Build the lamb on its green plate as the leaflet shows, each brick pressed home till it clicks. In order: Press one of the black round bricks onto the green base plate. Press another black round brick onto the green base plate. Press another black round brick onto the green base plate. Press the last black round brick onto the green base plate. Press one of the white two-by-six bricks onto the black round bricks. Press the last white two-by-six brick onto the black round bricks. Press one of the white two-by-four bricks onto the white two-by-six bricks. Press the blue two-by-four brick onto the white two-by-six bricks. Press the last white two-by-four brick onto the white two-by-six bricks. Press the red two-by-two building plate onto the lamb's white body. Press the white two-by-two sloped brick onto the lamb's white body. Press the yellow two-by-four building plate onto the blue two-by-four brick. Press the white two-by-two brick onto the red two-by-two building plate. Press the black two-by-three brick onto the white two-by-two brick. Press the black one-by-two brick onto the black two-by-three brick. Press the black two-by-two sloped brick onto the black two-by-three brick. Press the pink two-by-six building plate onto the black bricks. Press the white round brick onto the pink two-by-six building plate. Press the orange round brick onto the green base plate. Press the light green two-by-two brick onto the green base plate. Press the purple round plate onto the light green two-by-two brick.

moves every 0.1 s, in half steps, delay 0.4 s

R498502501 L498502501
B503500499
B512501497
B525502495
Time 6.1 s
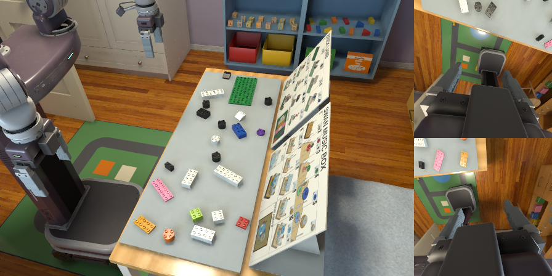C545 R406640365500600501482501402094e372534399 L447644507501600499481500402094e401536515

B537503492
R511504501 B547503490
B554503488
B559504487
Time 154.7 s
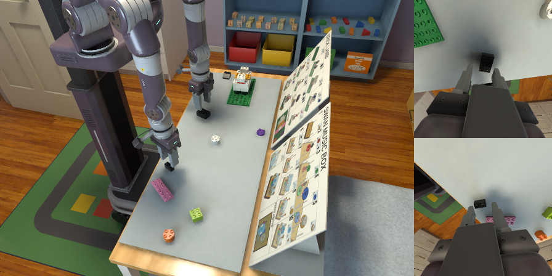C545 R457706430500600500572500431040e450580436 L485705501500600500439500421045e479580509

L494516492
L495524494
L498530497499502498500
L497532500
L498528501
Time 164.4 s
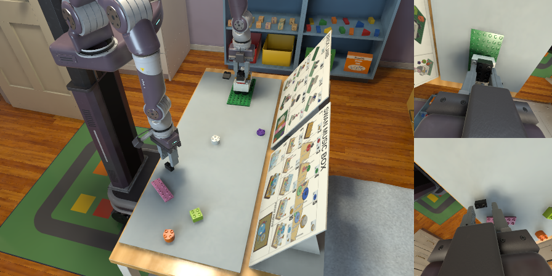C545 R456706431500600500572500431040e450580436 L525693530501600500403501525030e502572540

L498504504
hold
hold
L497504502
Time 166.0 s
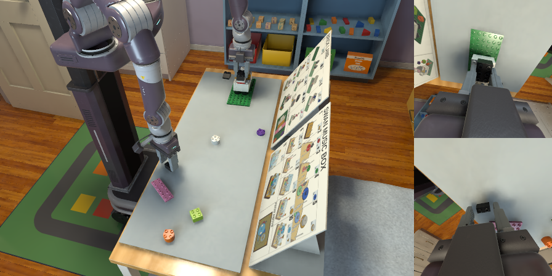C545 R455712431500600501573501431046e449587437 L525693530500600499403500525030e502571540

L498502501500500500500
hold
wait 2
R498502501498500501460 L498502501500500500510
R498502501498500501460 L498502501500500500509
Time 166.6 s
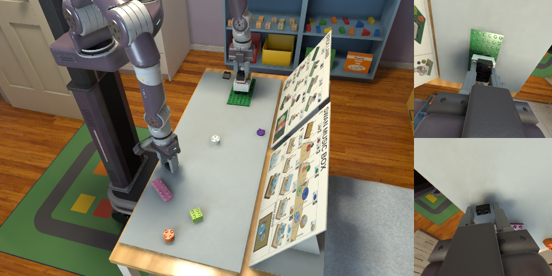C545 R455714431500600500573500431046e449588437 L525693530500600499403501525030e502571540

R498502501500500500465
hold
hold
hold
R500500503 L500500503
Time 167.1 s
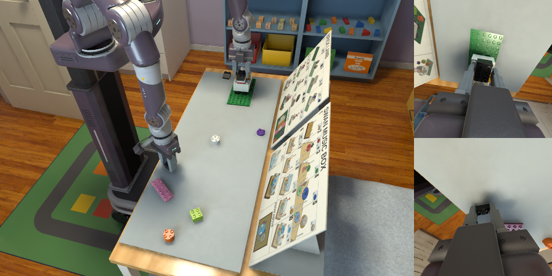C545 R455714432500600500573500431031e448589438 L525693530500600500403500525039e502571540

R500490507501500502500 L498486504
R505476514504498505500 L496468505
R523466543506496508500 L490454533500498500500
R547462578504492509500 L482450569500494500500
R562462601502488506500 L472476602500490500500
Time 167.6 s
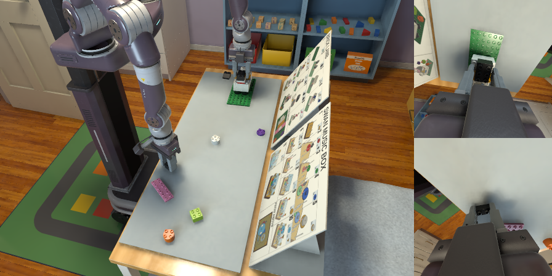C545 R455714432500600500573500431031e448588437 L525693530500600500403500525039e502571540

R566464613500486503500 L466512624500490503500
R565466614500484500500 L465542625500490503500
R566468613500482500500 L466558620501488502500
R565470609500482500500 L471562600503490500500
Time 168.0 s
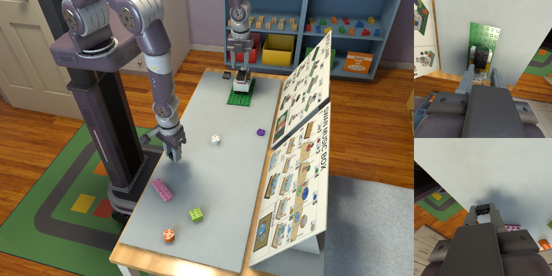C545 R461707440494600503574506434031e458581442 L523684536501600499403501523039e500562546

R565470609500482500500e529478558 L475562579502492499500e527548568
R565470609502482499500 L482552552
R571470612502482499500 L489538526500498500500
R571470612500482500500 L494522509
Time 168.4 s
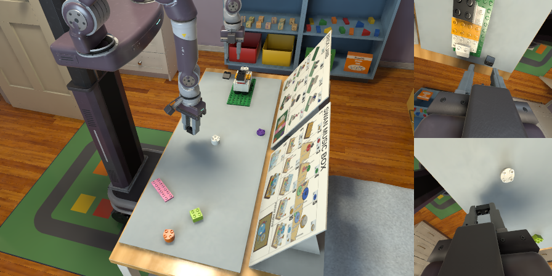C545 R478697466492600500582506444031e474572470 L516691565500600499401500514039e505568567

R572470611500482500500
R574470610502482499500
R575472611502482499500
R574474610502484499500
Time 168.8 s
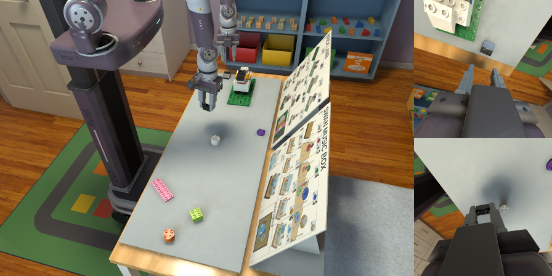C545 R491691486493600498588506453031e476568484 L514700574500600500401500512039e508575574

R574476610502486499500
R567484600502488496500
R556492583504490492500
R541502560507494490500
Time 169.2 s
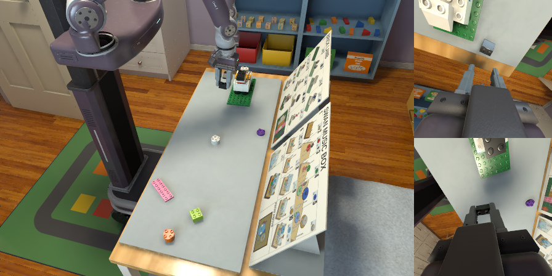C545 R506685509493600497594506465031e476570499 L514701575500600500401500511039e508575574

R524508537507498490500
R511508517504498492500
hold
hold
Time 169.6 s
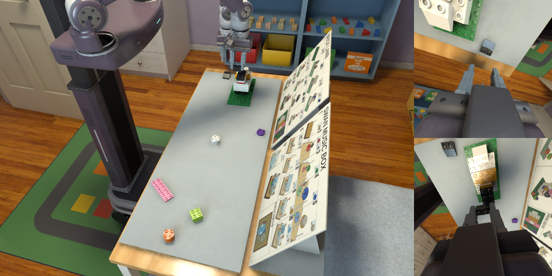C545 R520681530495600497596504474031e477578510 L514701575500600500401500512039e508575574

hold
hold
hold
R496502495 L498500497
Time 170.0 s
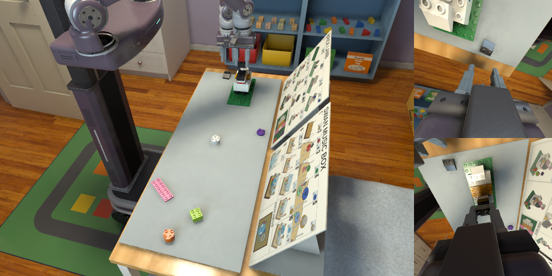C545 R524682535500600500597500476031e477580511 L514701575500600500401500511039e508575574

hold
L498500497
R499500498
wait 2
R499506498
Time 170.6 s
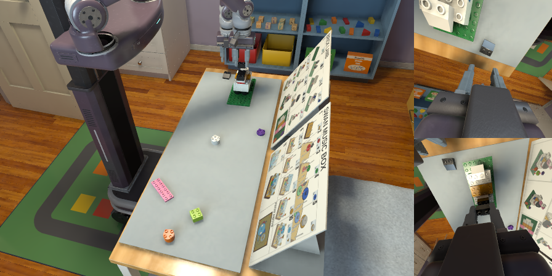C545 R524682535500600500597500476031e477580511 L514701574500600500401500511039e508575574

R500512497
R499516496
R498514497
hold
hold
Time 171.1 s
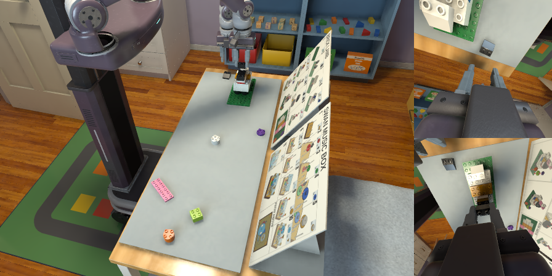C545 R524683535500600500597500476031e477581511 L514701574500600500401500511039e508575574

R497502500
hold
hold
R498502501
R497506502
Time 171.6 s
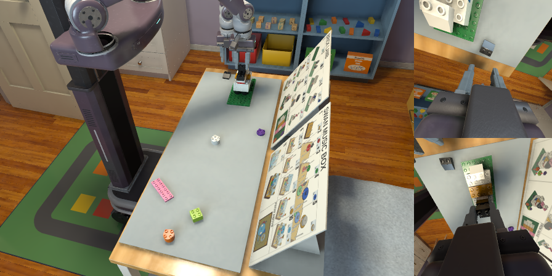C545 R524685535500600500597500476031e477583511 L514701574500600500401500511039e508575574

R496506501
R493504498
R496502495
R498502494
R500502497
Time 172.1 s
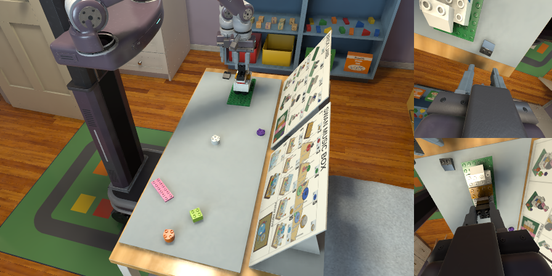C545 R524685535500600500597500476031e477583512 L514701574500600500401500511039e508575574

R502504499
R500504500
R497506500
R497514500
